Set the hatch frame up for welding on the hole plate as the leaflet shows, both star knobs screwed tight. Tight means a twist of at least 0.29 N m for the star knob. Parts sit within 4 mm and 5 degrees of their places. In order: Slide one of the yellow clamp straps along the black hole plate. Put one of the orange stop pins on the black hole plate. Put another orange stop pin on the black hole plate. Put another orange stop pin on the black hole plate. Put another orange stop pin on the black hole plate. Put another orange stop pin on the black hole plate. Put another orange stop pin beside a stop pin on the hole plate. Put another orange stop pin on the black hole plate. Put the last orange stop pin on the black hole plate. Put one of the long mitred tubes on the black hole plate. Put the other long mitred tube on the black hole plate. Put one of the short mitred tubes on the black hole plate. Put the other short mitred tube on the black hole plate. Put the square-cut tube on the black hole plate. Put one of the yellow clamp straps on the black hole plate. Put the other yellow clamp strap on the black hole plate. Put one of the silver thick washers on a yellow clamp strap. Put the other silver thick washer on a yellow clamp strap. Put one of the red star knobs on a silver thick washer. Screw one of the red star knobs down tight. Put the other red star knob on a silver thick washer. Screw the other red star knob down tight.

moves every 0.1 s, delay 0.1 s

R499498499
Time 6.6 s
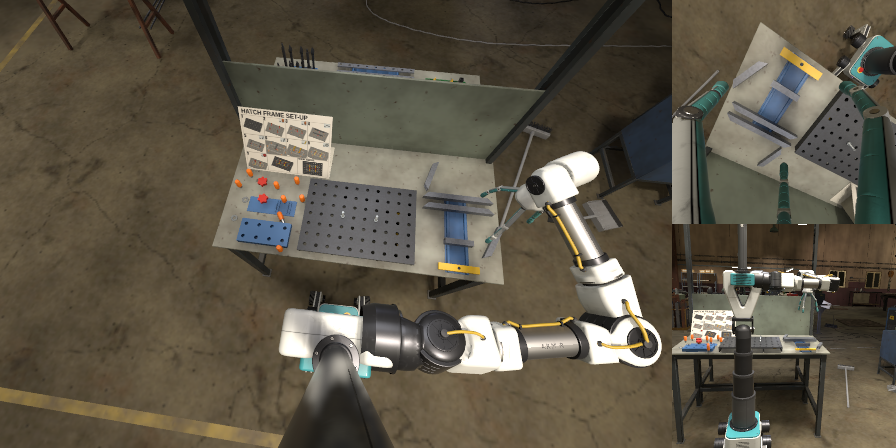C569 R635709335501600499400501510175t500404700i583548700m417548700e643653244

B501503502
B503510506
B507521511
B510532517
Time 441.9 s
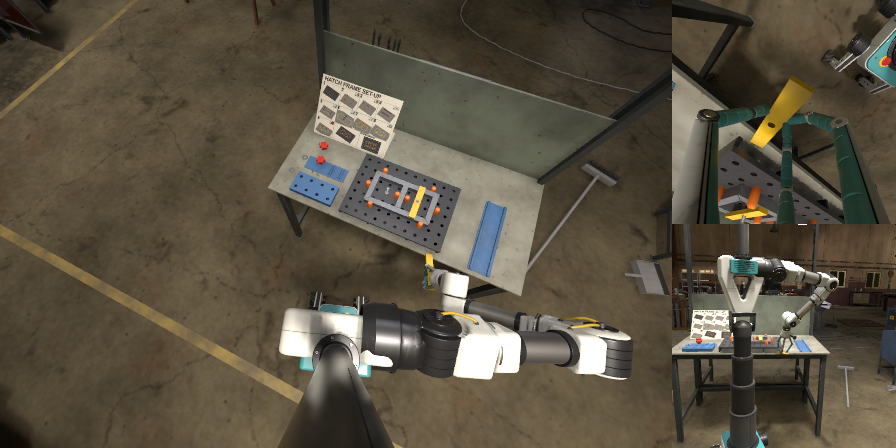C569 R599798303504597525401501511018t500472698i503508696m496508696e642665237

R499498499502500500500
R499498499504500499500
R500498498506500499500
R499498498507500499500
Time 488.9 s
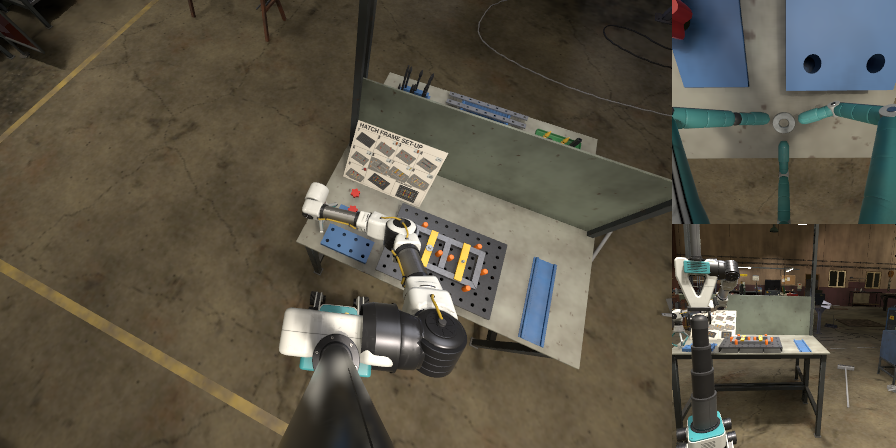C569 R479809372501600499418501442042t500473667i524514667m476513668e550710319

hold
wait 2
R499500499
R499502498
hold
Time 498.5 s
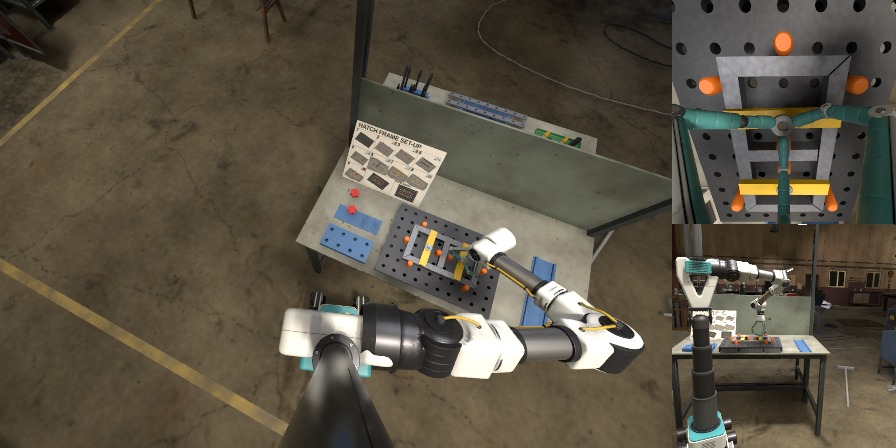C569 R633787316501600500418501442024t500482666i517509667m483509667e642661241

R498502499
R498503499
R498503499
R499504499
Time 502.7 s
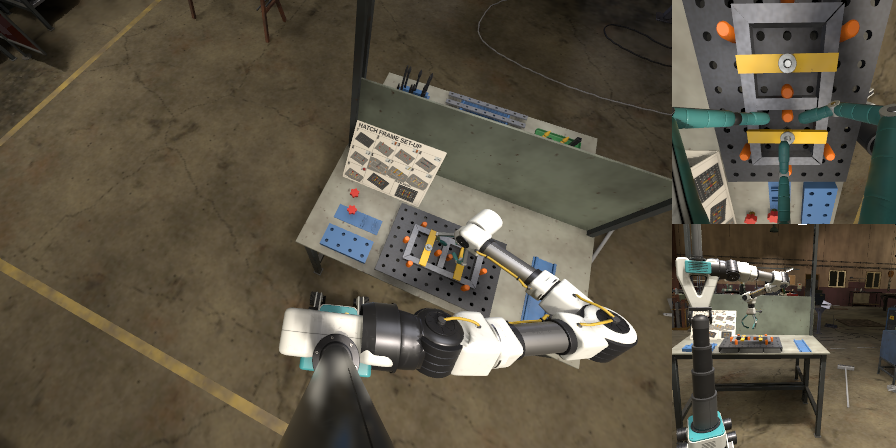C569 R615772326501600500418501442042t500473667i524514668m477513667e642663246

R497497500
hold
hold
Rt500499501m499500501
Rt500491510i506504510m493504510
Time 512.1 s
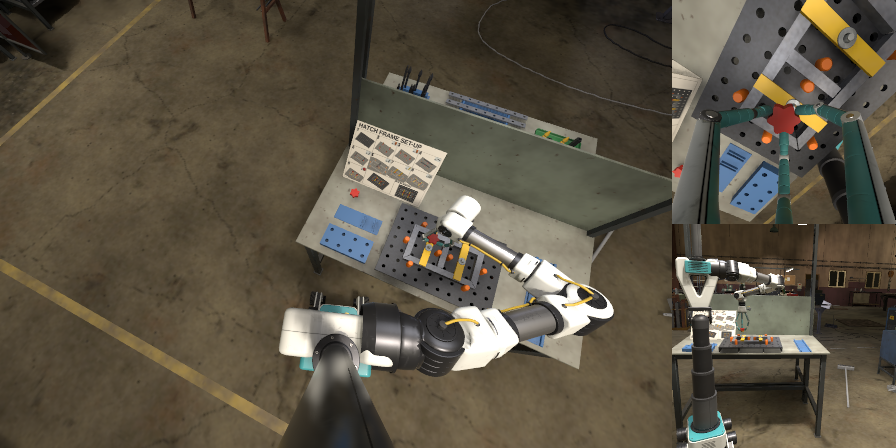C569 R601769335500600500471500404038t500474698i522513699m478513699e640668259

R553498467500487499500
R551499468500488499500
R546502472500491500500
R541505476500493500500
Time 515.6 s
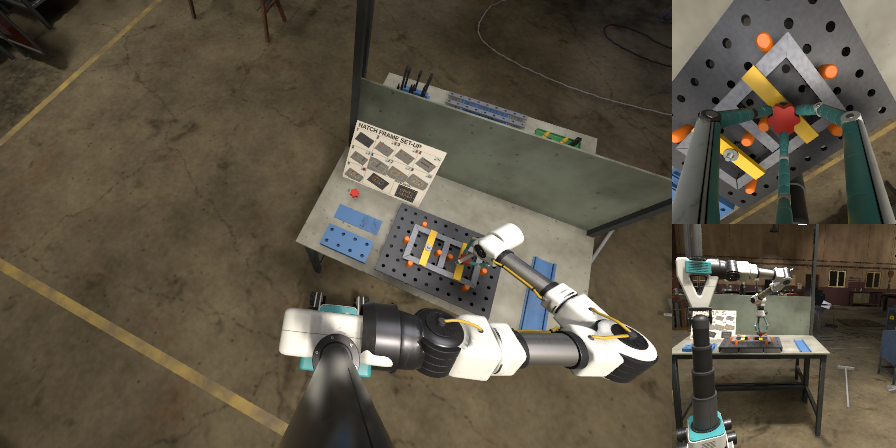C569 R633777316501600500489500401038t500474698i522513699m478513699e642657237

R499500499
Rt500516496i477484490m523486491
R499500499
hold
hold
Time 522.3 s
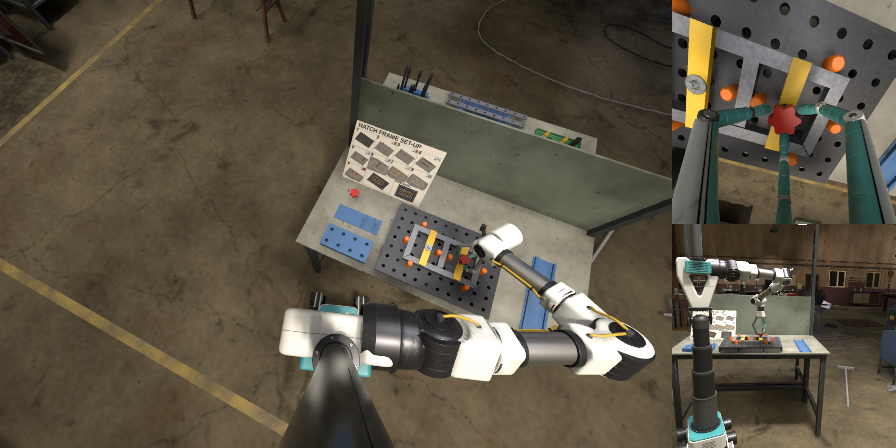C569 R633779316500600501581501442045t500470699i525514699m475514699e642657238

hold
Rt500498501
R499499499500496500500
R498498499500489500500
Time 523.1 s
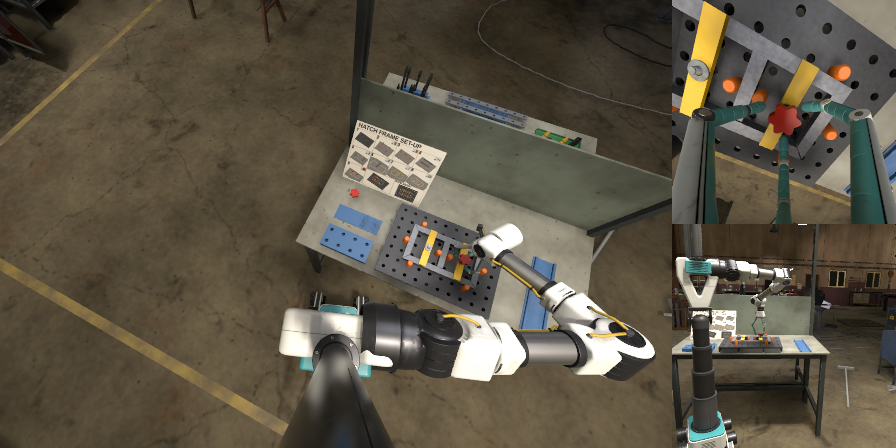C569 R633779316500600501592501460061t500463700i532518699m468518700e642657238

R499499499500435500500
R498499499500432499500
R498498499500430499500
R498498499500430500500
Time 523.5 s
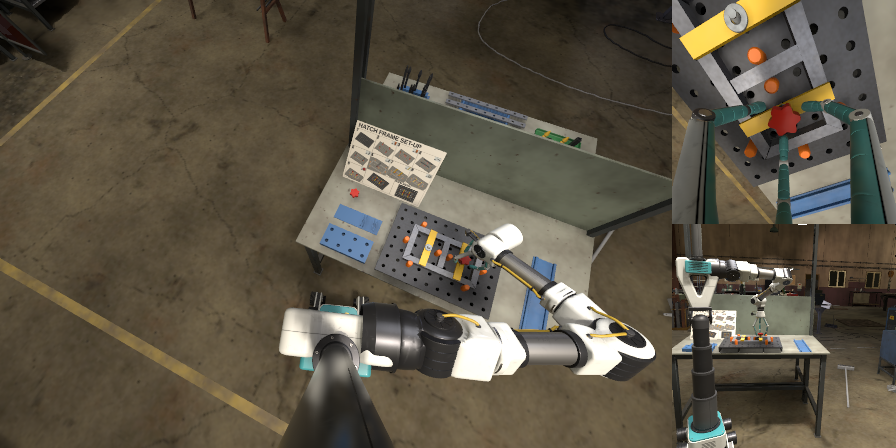C569 R633779316499600501593500537061t500463700i532518699m468518700e642657238

R499498499500430500500
R499498499500430500500
R499499499500430500500
R499498499500429500500
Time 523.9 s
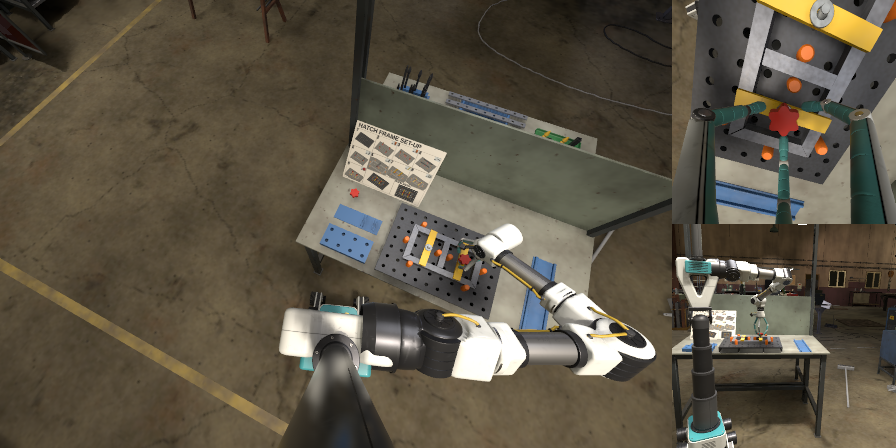C569 R634778316499600500540500592061t500463700i532518699m468518700e642657238

R499499499500429500500
R499499499500429500500
R499499500500430499500
R499498500500430499500
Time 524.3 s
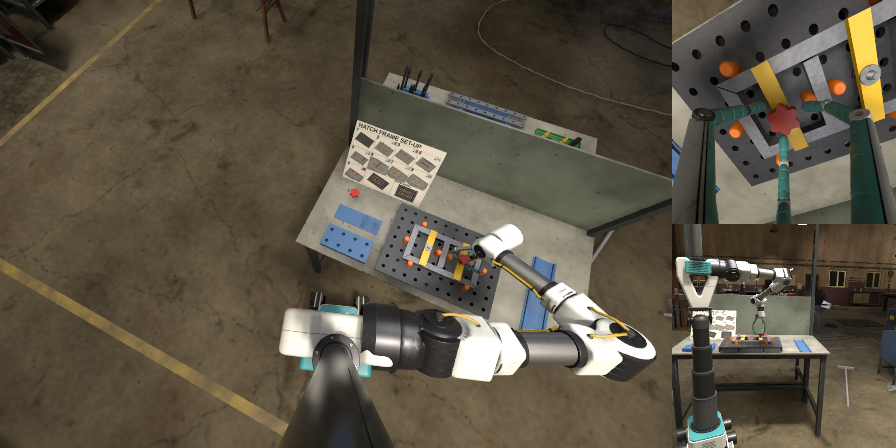C569 R633778317499600499462500592061t500463700i532518699m468518700e642657238

R499498500500430499500
R499498500500430500500
R498499500500430500500
R499499499500429500500
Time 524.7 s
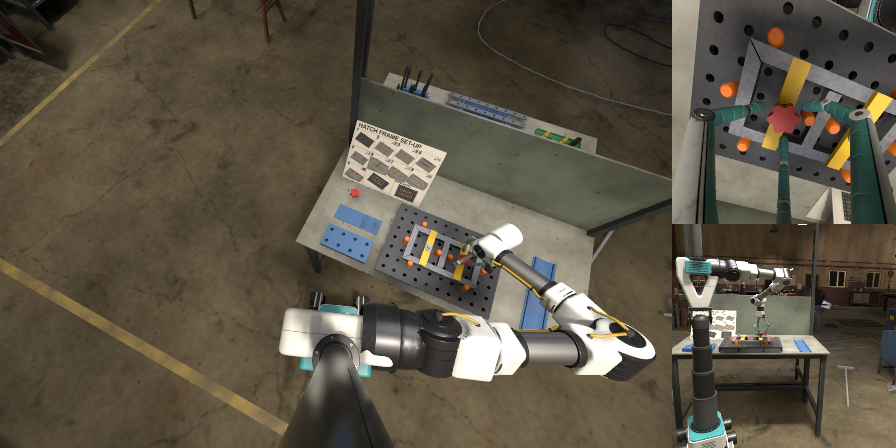C569 R633778317500600499412501547061t500463700i532518699m468518700e642657238

R498499499500429500500
R499499499500429500500
R499499499500430500500
R498499498500430499500
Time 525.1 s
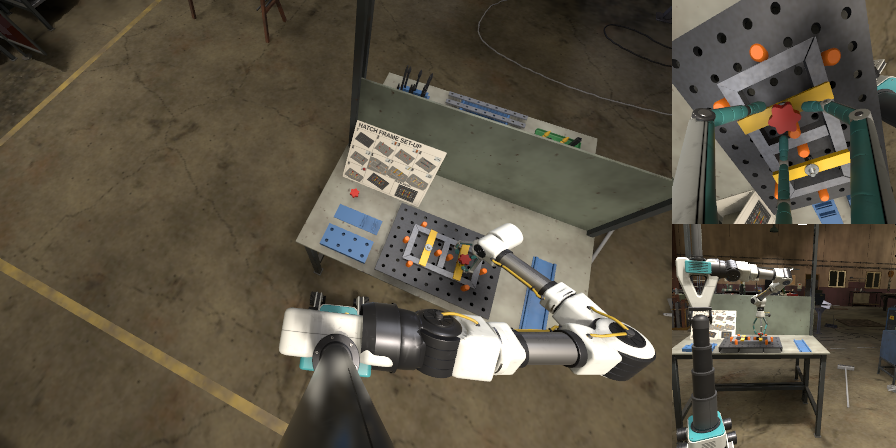C569 R633778317501600499405500470061t500463700i532518699m468518700e642657238

R498498498500433499500
R498499498500438500500
R499499499500448500500t500502500i499500501m502499500
R499499499500459500500t500507498i492496499m509495498
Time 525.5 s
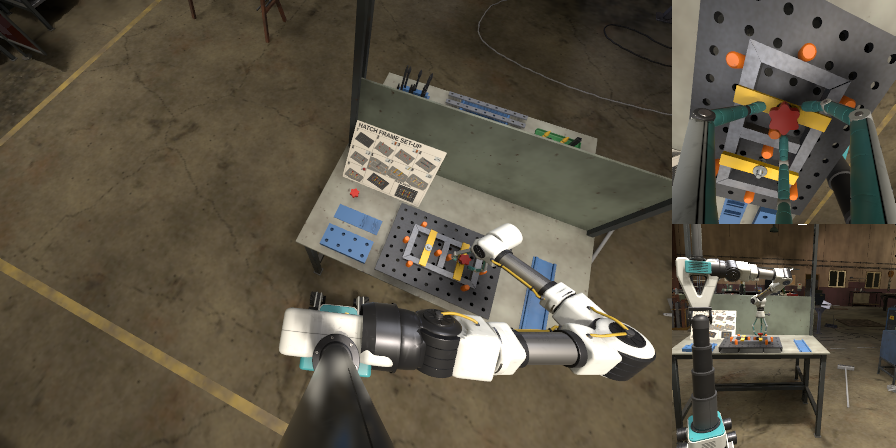C569 R632778316501600500452500412061t500463700i532518699m468518700e642657238

R499499500500472500500t500502500i499500501m502499500
R499498499500484500500t500505499i494497499m506497499
Rt500498501i502501501m497502501
hold
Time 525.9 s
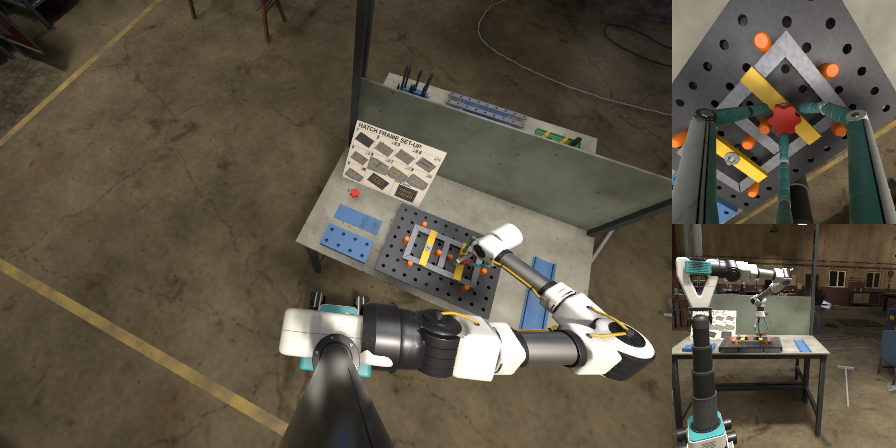C569 R633779316501600500488500401052t500467699i528517699m472516699e642658238

R498499499t500499501i500500501m499500501
Rt500506499i492496498m508496498
Rt500502500i498499500m502499500
Rt500504499i495497499m504498499
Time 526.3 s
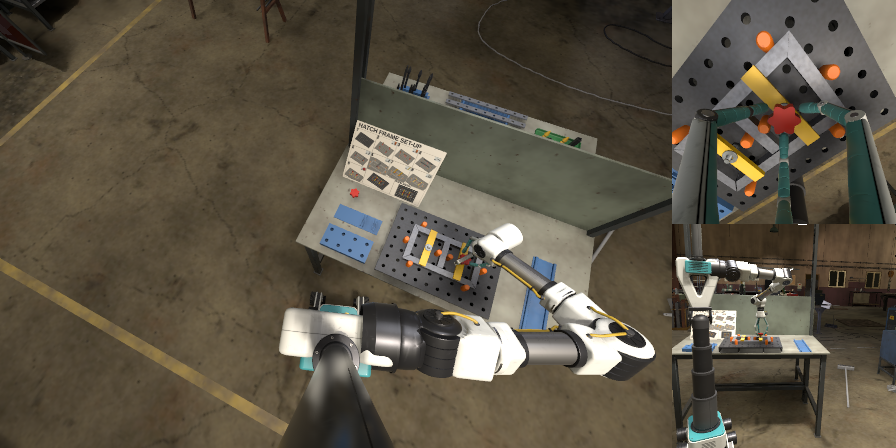C569 R633779316501600500490500401045t500470699i524514699m476514699e642657238

Rt500507498i490494497m509495498
Rt500515496i481489494m518489494
Rt500517496i476486492m522487493
Rt500516496m522488493
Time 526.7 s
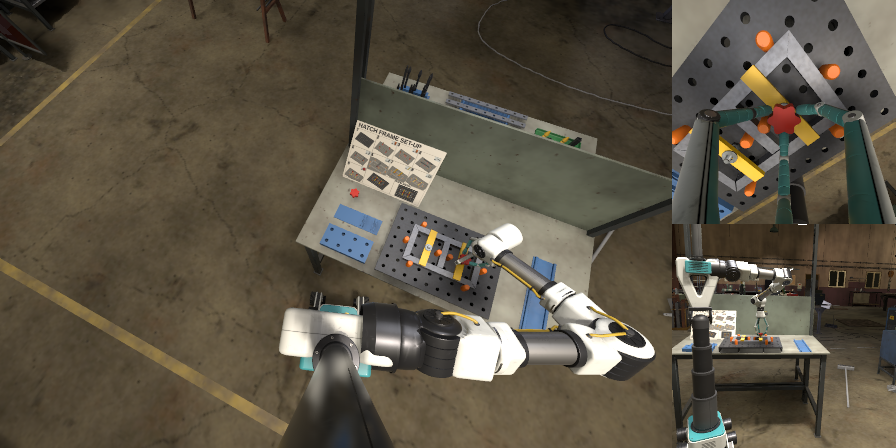C569 R633779316501600500490500401039t500474698i523513698m478513698e642657238

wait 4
R499498500501504500500
R499498500501510500500
R499499499500520500500
R499499499500531500500
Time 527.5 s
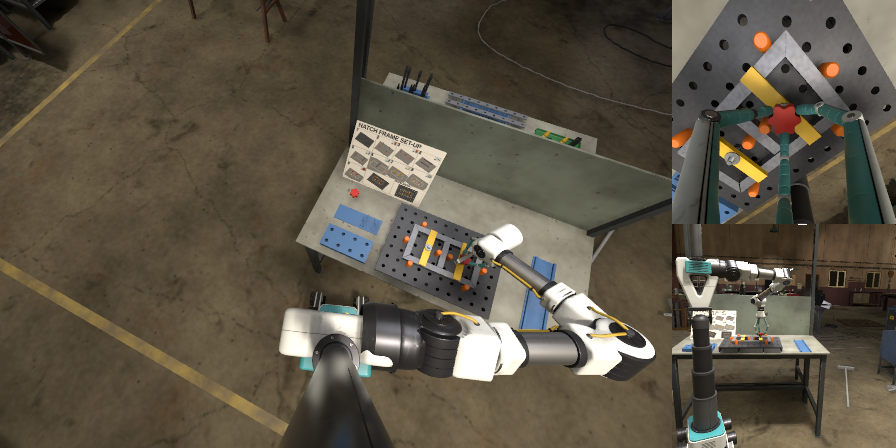C569 R632779316501600501484501401039t500474698i523513699m479513698e642657238

R499500499500542500500
R499500499500552500500
R499500499500558500500i476488492m521487493
R498500499500561500500
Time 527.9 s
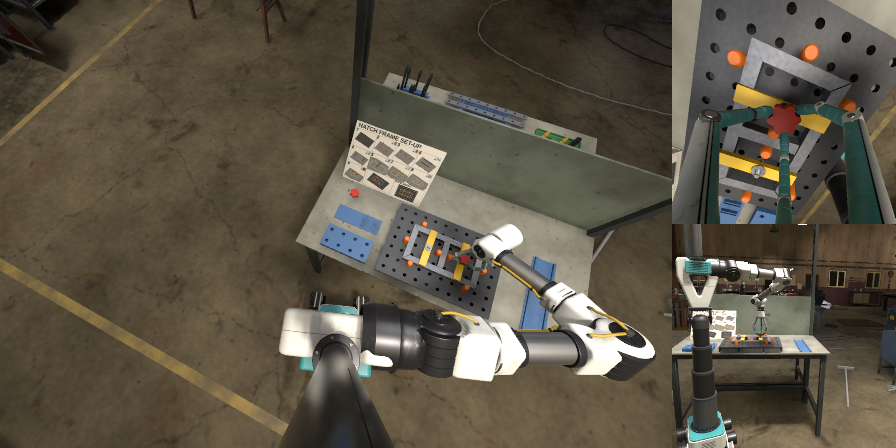C569 R633779316501600500440501420039t500474698i523513699m479513698e642657238

R498500499500562500500
R498500499500562500500
R498499499500562500500
R498499499500562500500
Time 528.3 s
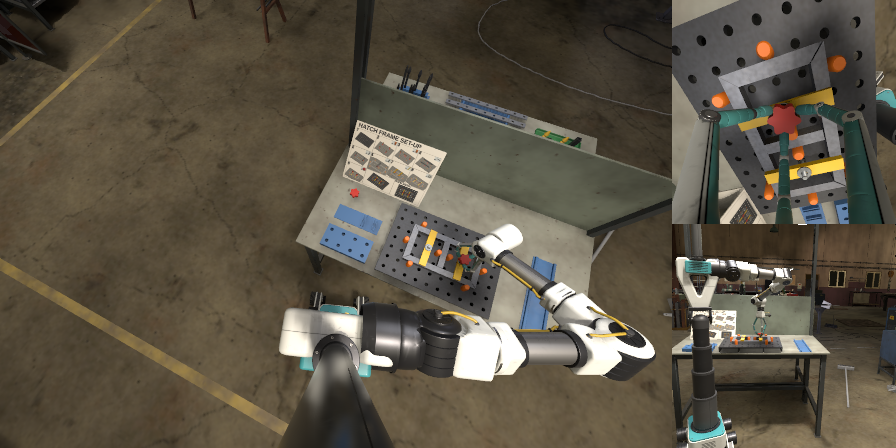C569 R633779317501600500401500485039t500474698i523513699m479513698e642657238

R498499499500562500500
R498500499500562500500
R498500499500562500500
R498499499500562500500
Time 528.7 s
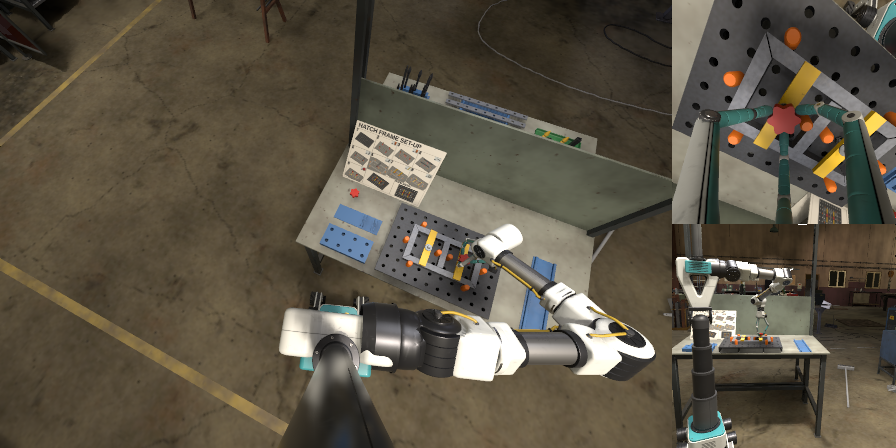C569 R633779317500600499415501552039t500474698i523513699m478513698e642657238

R498499499500562500500
R498499499500562500500
R498499499500562500500
R498499499500563500500
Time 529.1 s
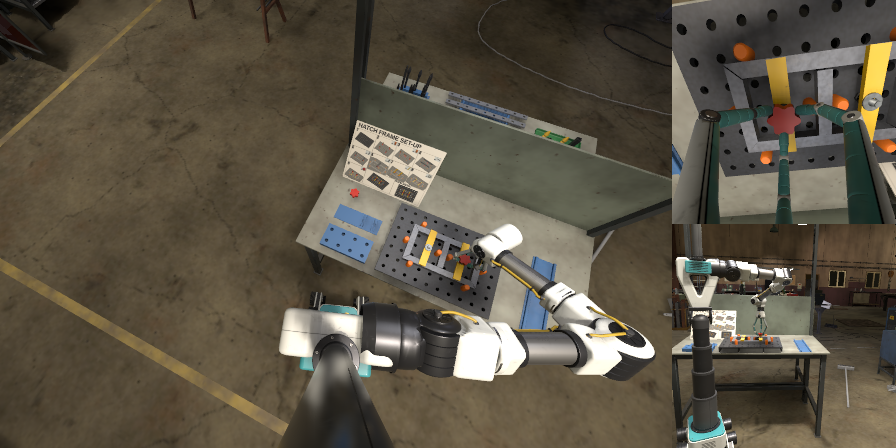C569 R633779317500600499460501592039t500474698i522513699m478513698e642657238

R498500500500563500500
R498499500500562500500
R498499500500562500500
R498499500501562500500
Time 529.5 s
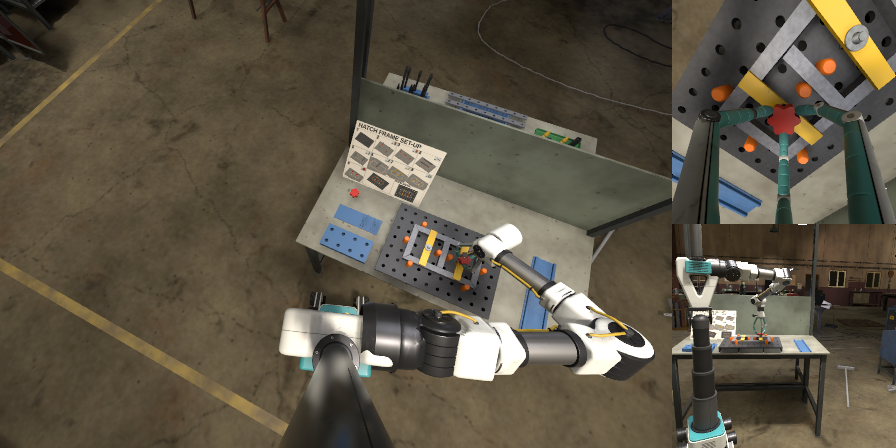C569 R634779316499600499529501596039t500474698i522513699m478513698e642658239

R498499500501562500500
R498499500501562500500
R498499500500562500500
R498499500500563500500
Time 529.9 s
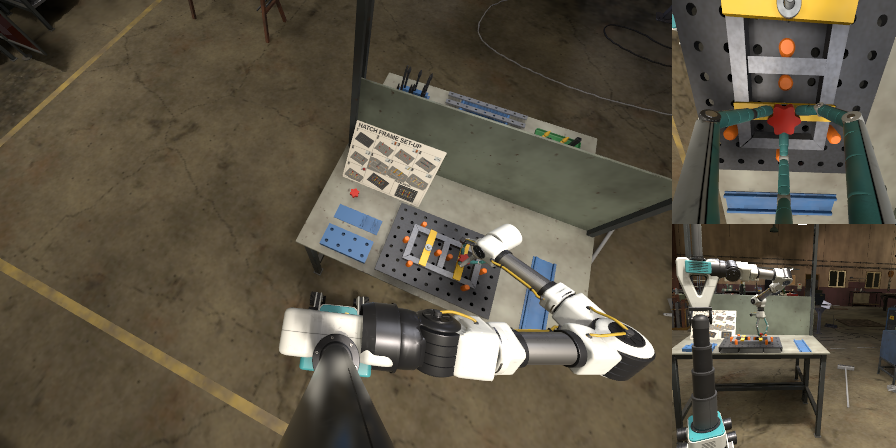C569 R634779316499600501584500555039t500474698i522513699m478513698e642658238

R498499500500563500500
R498499500500561500500
R498499500501557500500i477488492m523488492
R498499500501551500500
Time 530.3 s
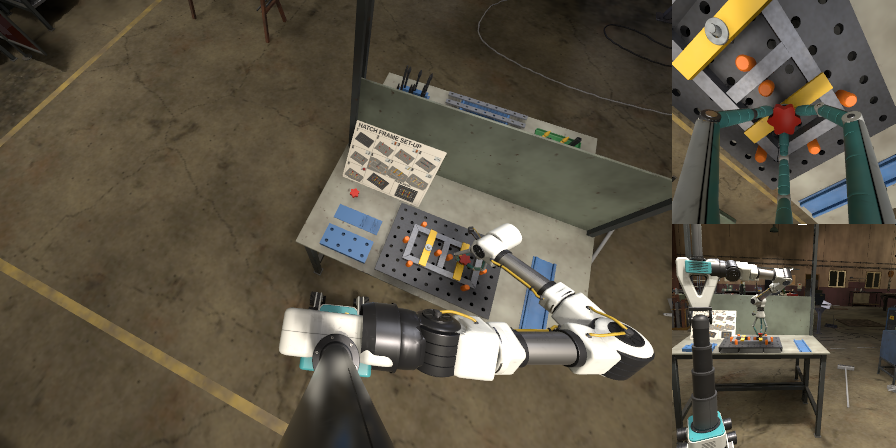C569 R633779316500600500599500488039t500475698i522514699m478513698e642658239

R499499500501542500500
R499499500500531500500
R499499500500519500500
hold
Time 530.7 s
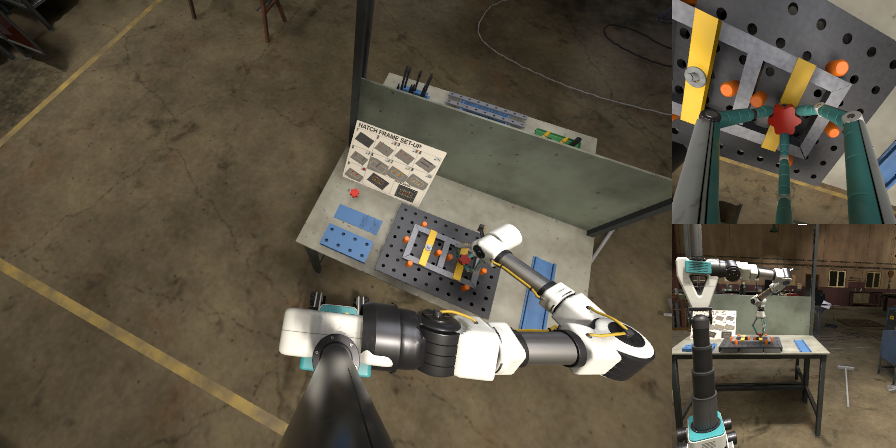C569 R633779316500600501584500446039t500475698i522514699m478513698e642658238

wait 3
Rt500509498i484492496m515491496
Rt500502499i496498499m504498499
Rt500499500i501500500m499500500
Rt500499500i501501500m499501500
Rt500498500i501501500m499501500
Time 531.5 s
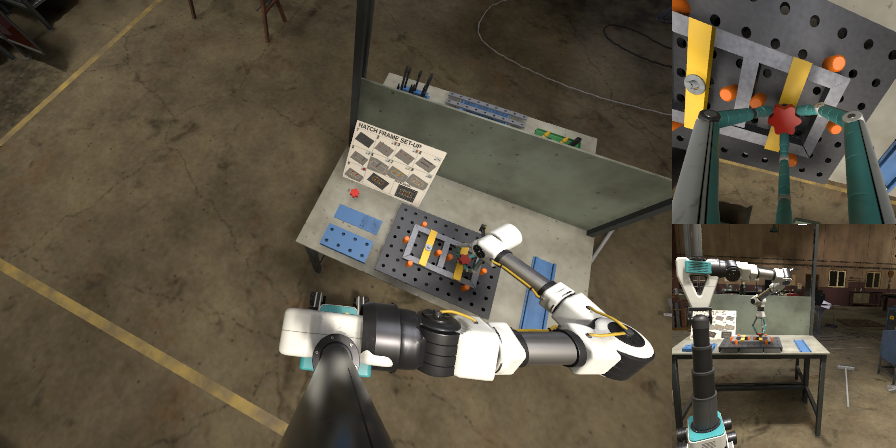C569 R633779316500600501581500442042t500473698i524515699m476514699e642658239

Rt500497500i502501500m499501500
Rt500492501i507503500m494504500
Ri507503500m491504500
Rt500494501i506503500m494503500
hold
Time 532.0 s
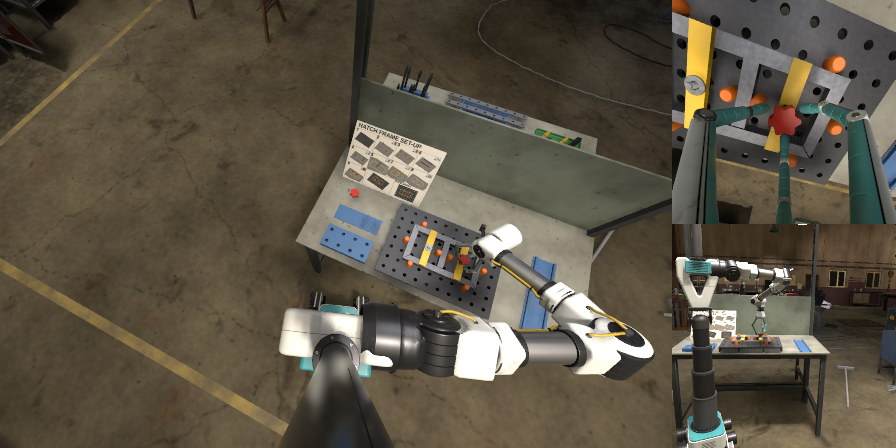C569 R633779316500600501581501442056t500466699i529517699m470518699e642658238

R499498499500498500500
R499498499500491500500m500500501
R499497500500481500500
R499498500500468500500t500499500
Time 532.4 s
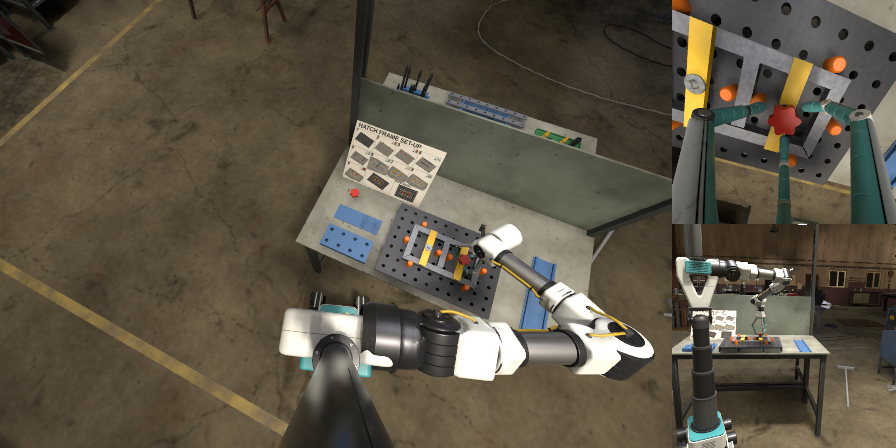C569 R633779316500600501583501444061t500464699i532519699m468519699e642658238

R499498499500456500500
R499499499500445500500
R499498499500437500500
R499498499500432500500
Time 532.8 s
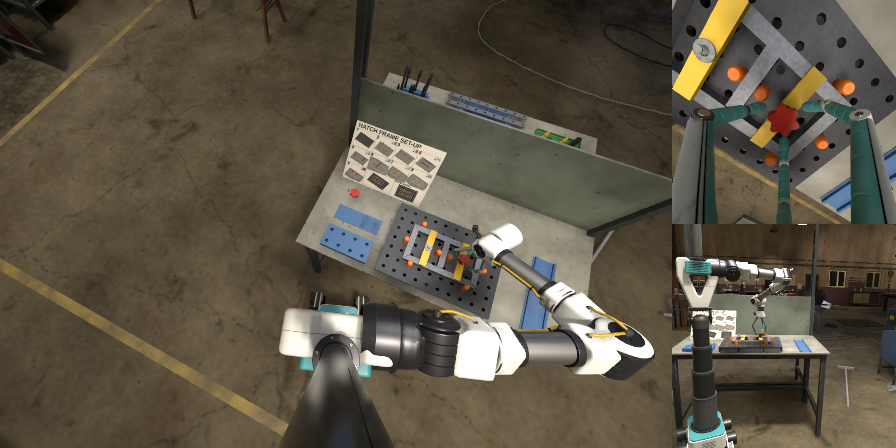C569 R634779316500600501599501484061t500463699i532519699m468519700e642658238

R498499499500430500500
R498499499500430500500
R498499499500430500500
R498499499500430500500
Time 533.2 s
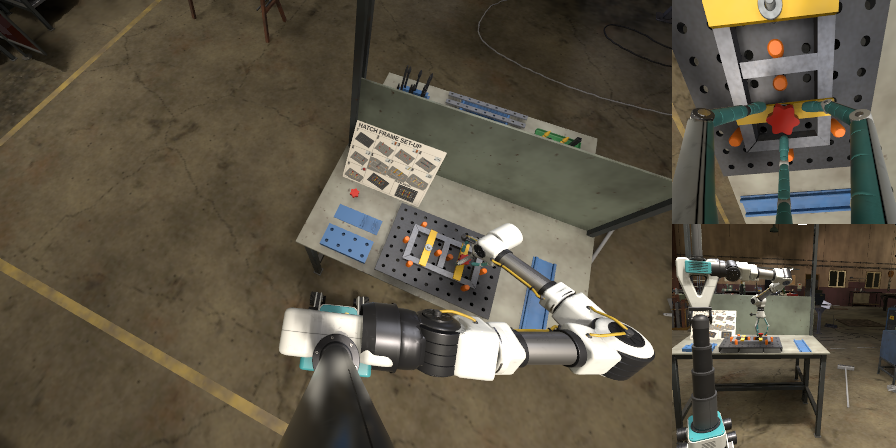C569 R634779316499600500576501565061t500463699i532519699m468519700e642658238

R498499499500430500500
R499499499500429500500
R499499498500429500500
R499499498500429500500
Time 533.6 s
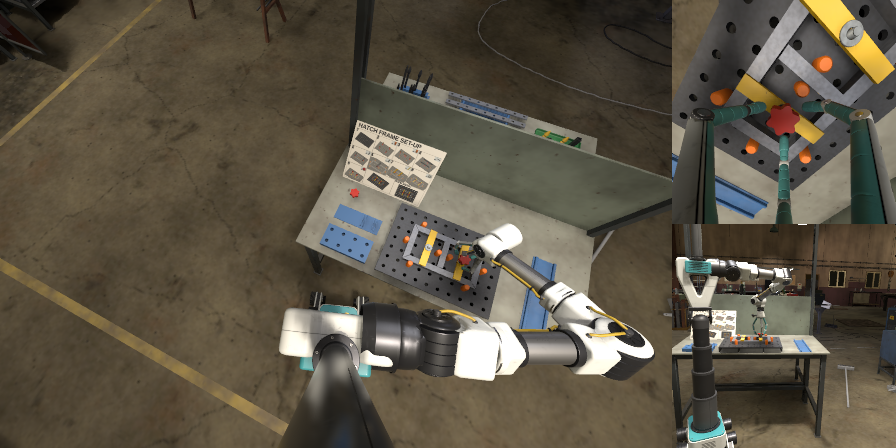C569 R634779317499600500517501599061t500463699i532519699m468519700e642658238

R499498498500430500500
R499498499500430500500
R499498499500430500500
R499498500500430500500
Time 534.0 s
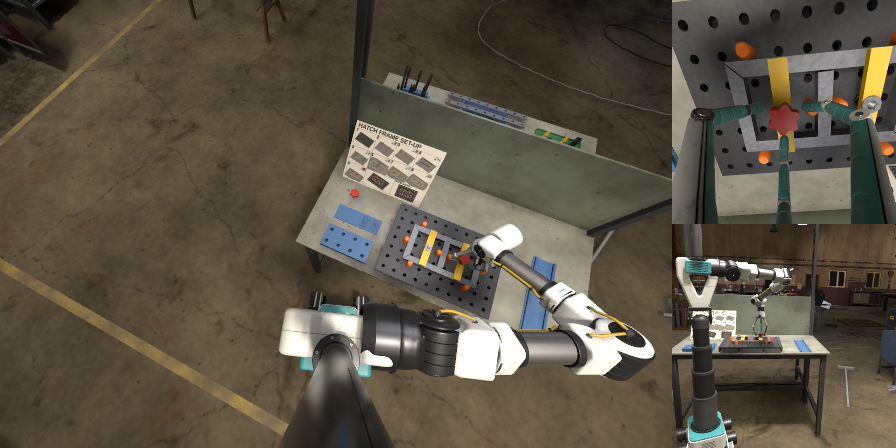C569 R633779317499600499441500581061t500463699i532519699m468519700e642658238

R499498500500430500500
R498498500500430500500
R498499499501429499500
R498499499501429500500
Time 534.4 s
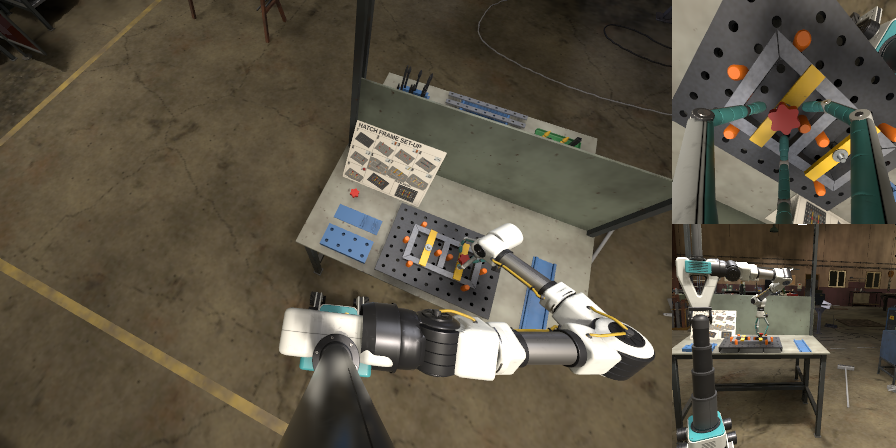C569 R633779317500600499401500515061t500463699i532519699m468519700e642658238

R498498498500429500500
R498498499500430500500
R499499499500432499500
R499499499500437500500
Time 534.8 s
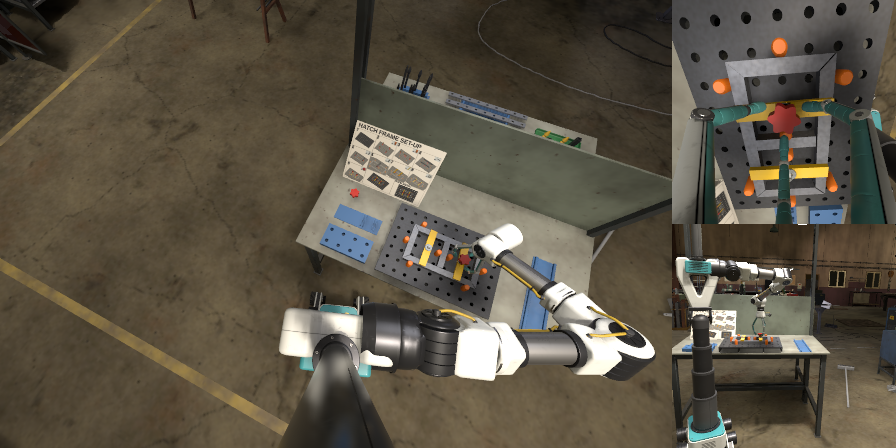C569 R633779316501600500426500432061t500463699i532519699m468519700e642658238

R499499499500444500500t500503501i498498501m502498500
R499498499500455500500t500504500i495497500m506496499
R498498499500467500500t500500501i500500501m501499499
R498498499501481500500t500501500i499500500m501500500
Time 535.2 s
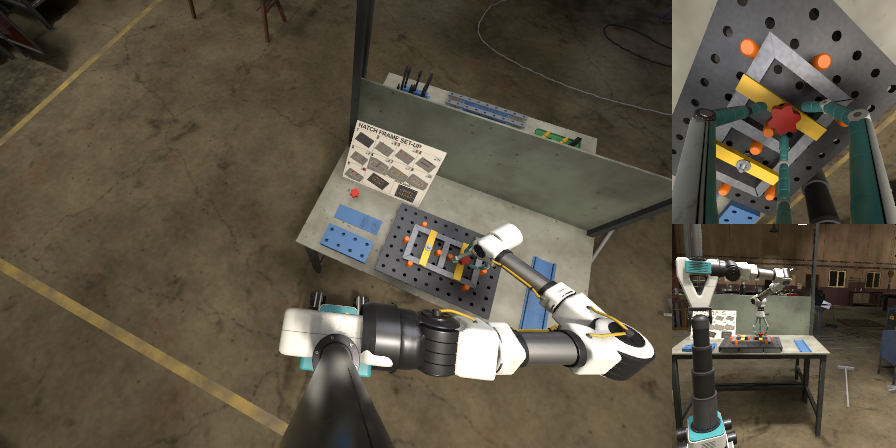C569 R633779316501600500473500404056t500465700i530517700m470517700e642658238

Ri501500500m498501500
Rt500501500
Rt500504500i497498500m503498500
Rt500504499i496498499m504498499
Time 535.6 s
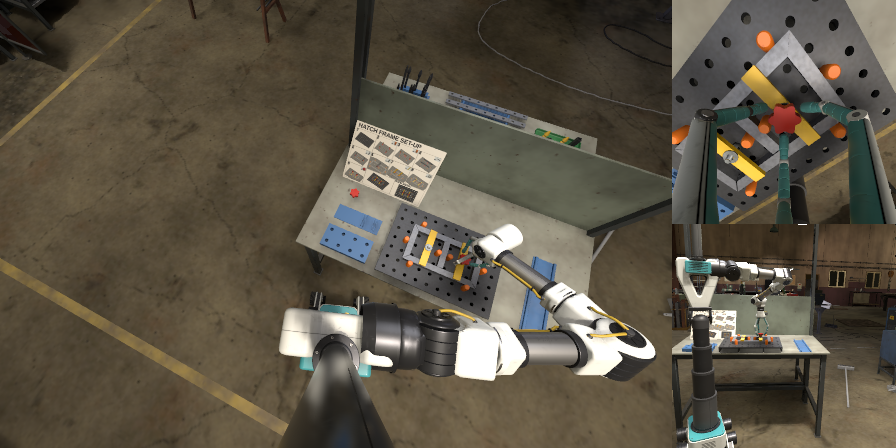C569 R633779316501600501490501401056t500466700i530517699m470517699e642657238

Rt500501500i499500500m500500501
Rt500501500i499500500m500500501
Rt500508498i491495498m509495498
Rt500502500i498499500m503498500
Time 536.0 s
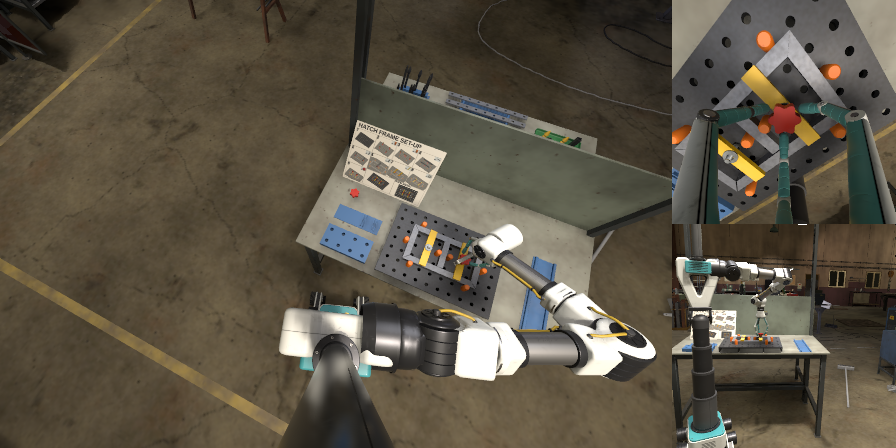C569 R633779316501600501490501401050t500469700i527516699m472516700e642657238

Rt500504499i495497499m506497498
Rt500509498i487492497m512493497
Rt500518495i478487493m522488493
Rt500517495i477487492m522488493
hold
Rm521488493
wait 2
R499498500500502500500
R499499500500508500500
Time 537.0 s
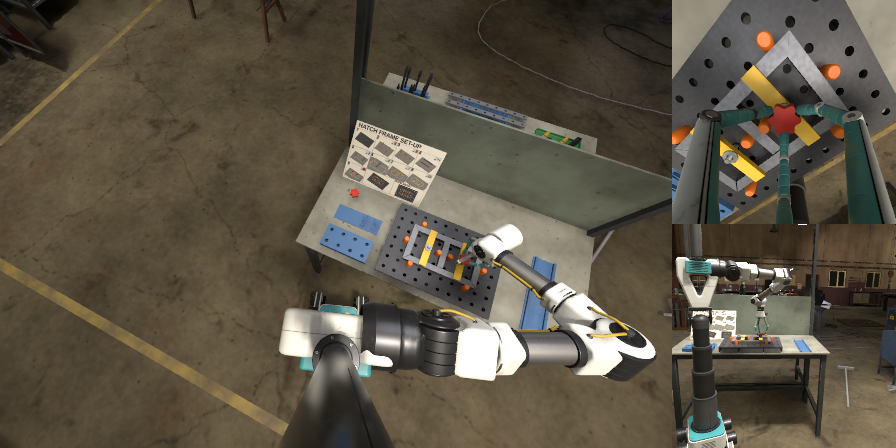C569 R633779316501600501490501401039t500475698i523514699m478513698e642657238

R499499499500517500500
R499499499500528499500
R499500499500539499500
R499500499500549500500
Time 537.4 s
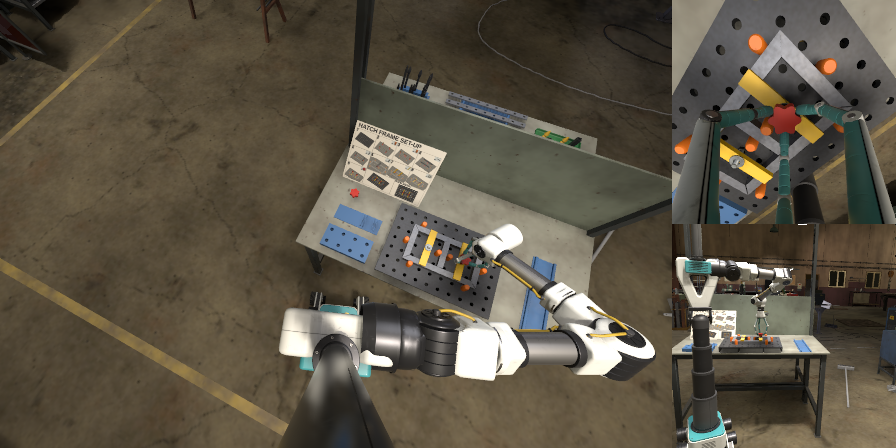C569 R633779316501600501474501403039t500475698i523513699m478513698e642657238

R499500499500556500500
R499500499500560500500
R498500499500561500500
R498500499500562500500
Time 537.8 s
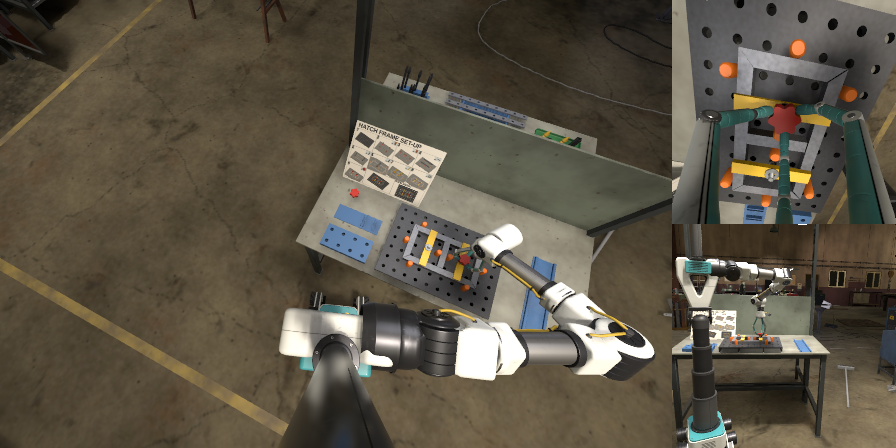C569 R633779317501600500425501434039t500475698i523513699m478513698e642658238

R498499499500562500500
R498499499500562500500i476488492m520487493
R498500499500562500500
R498500499500562500500
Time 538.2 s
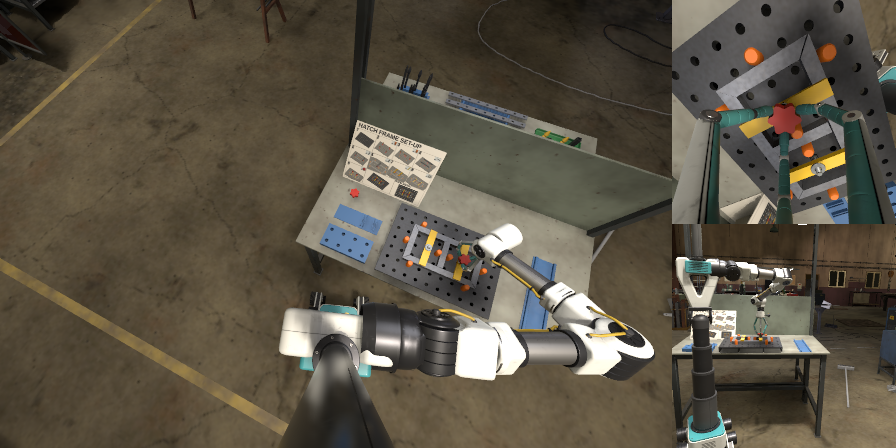C569 R633779317501600499400501506039t500475698i523513699m478513698e642658238

R498499499500562500500
R498499499500563500500
R498499499500563500500
R498499500500562500500
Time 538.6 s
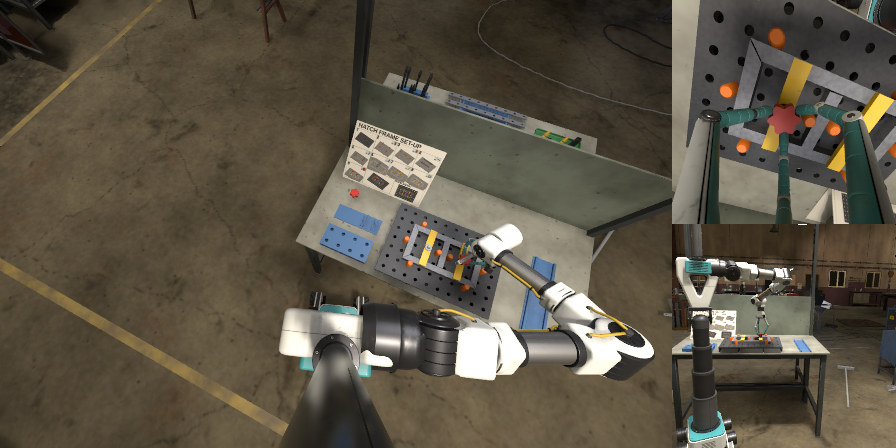C569 R633779317500600499422501562039t500474698i523513699m478512698e642658238

R498499500500562500500
R498500500501562500500
R498499500501562500500
R498499500500562500500
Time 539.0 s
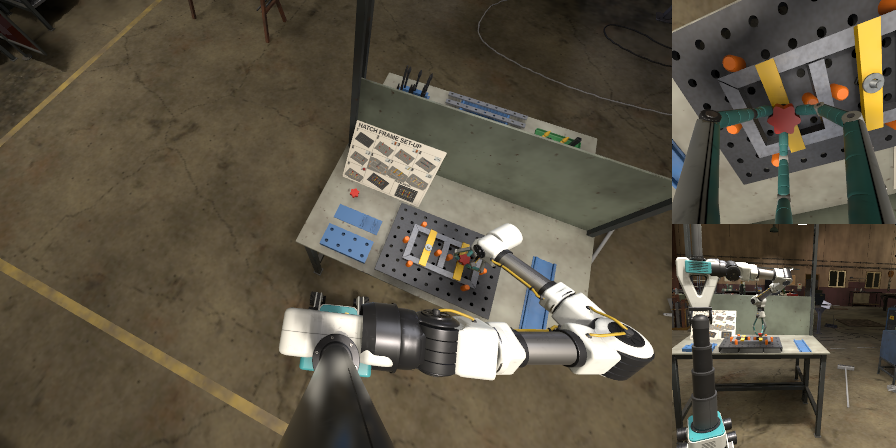C569 R634779317499600499480501598039t500474698i522513699m478512698e642658238

R498499500500562500500
R498499500500563500500
R498499500500563500500
R498499500500562500500
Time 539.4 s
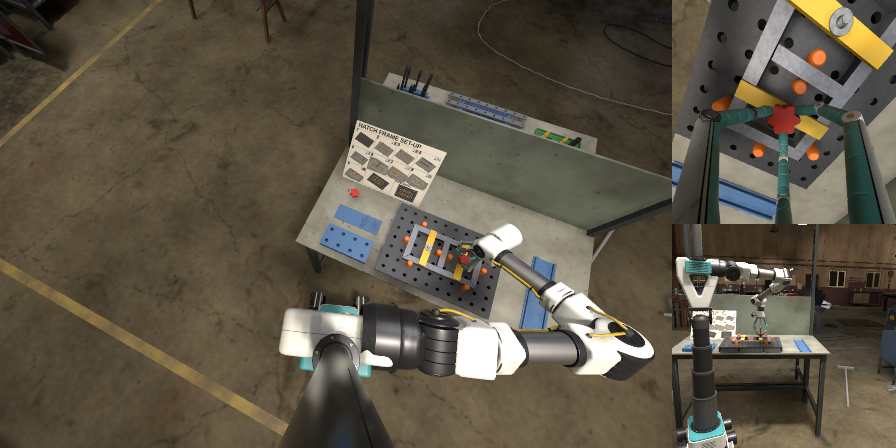C569 R634779316499600500556501583039t500474698i522513699m477512698e642658239

R498499500500562500500
R498499500501562500500
R499499500501562500500t500516496i478488492m522489492
R499499500501562500500
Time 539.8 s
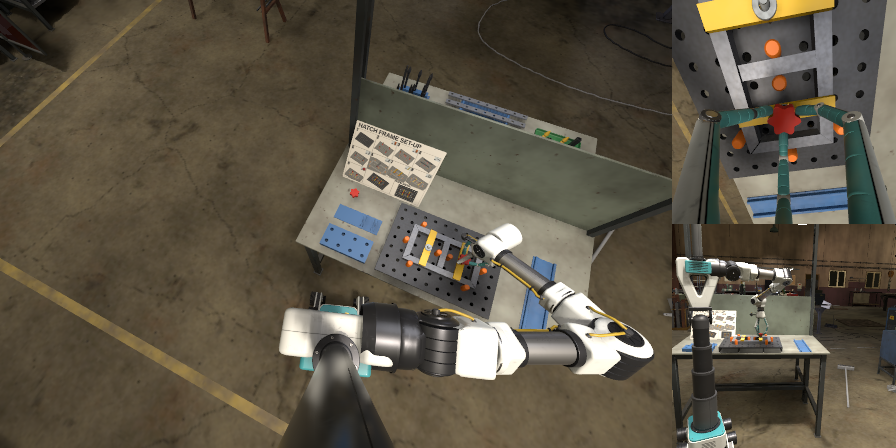C569 R633779316499600500593501536039t500475698i522514698m477512698e642658239

R499499500500559500500
R499499500500554500500
R499499500500545500500
R499499500500535500500
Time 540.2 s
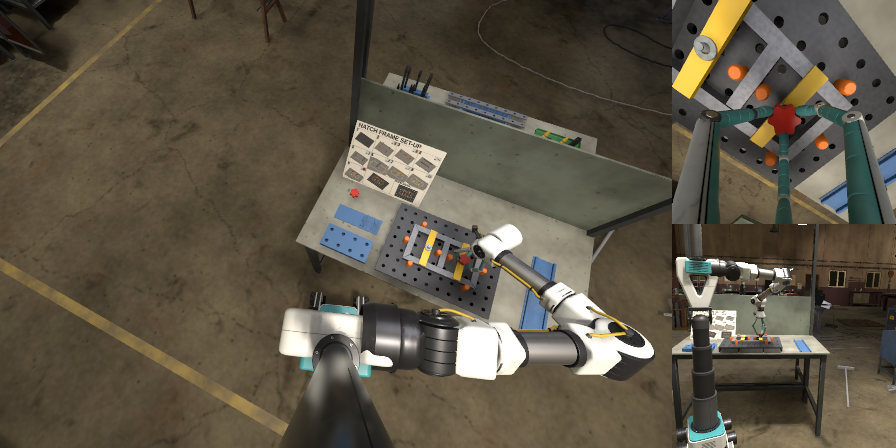C569 R633779316500600501596501470039t500475698i522514699m477513698e642658238

R499499500500522500500
hold
hold
hold
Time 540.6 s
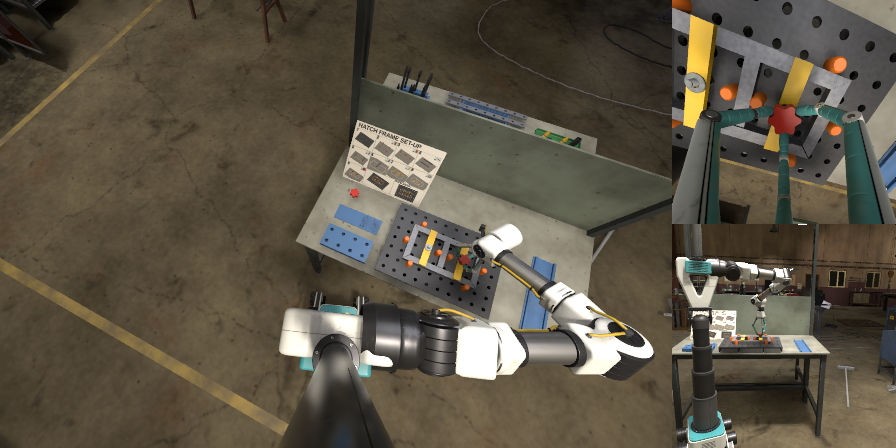C569 R633779316500600501582501443039t500475698i522514699m477513698e642658239

hold
Rt500512497i483489494m518490494
Rt500504499i493496498m507496498
Rt500499500i501500500m499500500
Rt500499500i501501500m499501500
Rt500498500i501501500m499501500
Rt500498500i502501500m499501500
Rt500495500i505502500m496502500
Rt500492501i507503501m493504501
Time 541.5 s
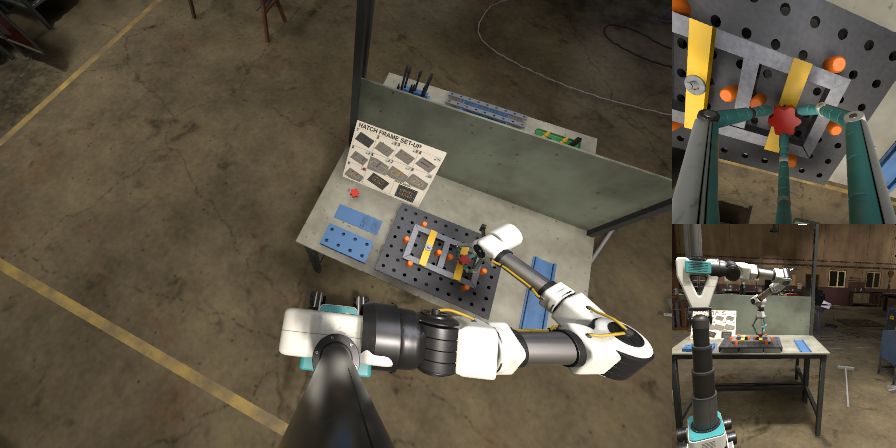C569 R633779316500600501581501442045t500472698i525516699m474515699e642658238

Rt500493501i506503501
Rt500495501
Ri502501500
R499498498500494499500
R499498498500485499500i501500500
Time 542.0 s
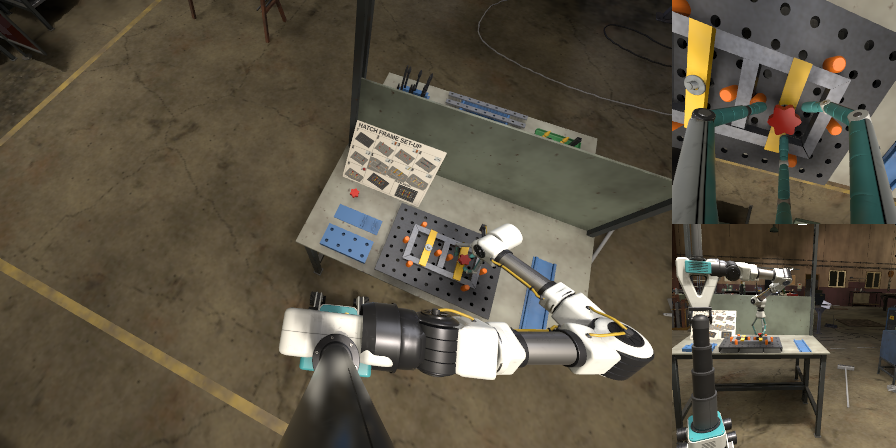C569 R633779316500600501581501442061t500463699i531519700m468518700e642658238

R498498498500471500500
R498498499500459500500
R498499499500448500500
R498499499500439500500
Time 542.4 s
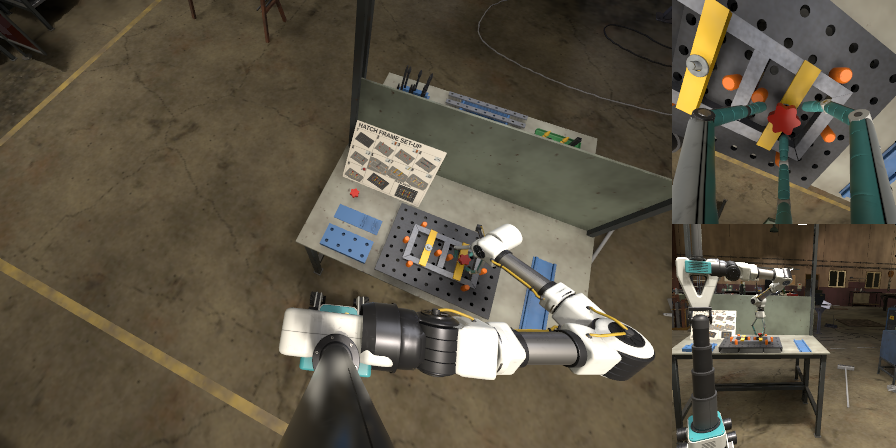C569 R633779316500600501596500472061t500463699i532519700m468518700e642658238

R498499499500433500500
R499498499500431500500
R499498499500430500500
R499498499500430500500
